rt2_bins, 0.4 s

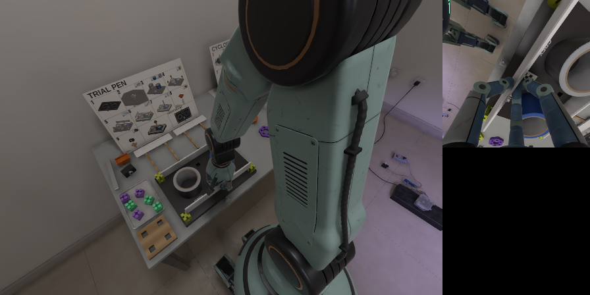R 263 -20 94, 0 4 -100, 100 0 0, 1, tips 0 -13 146, 5 4 146, -6 4 146. Base. Camera 31 163 710, 46 -38 -80, -63 -78 0

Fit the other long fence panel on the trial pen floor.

0 129 125 124 125 128 128 245 128 128 128 128 128 128 128 128 128 128 128 128
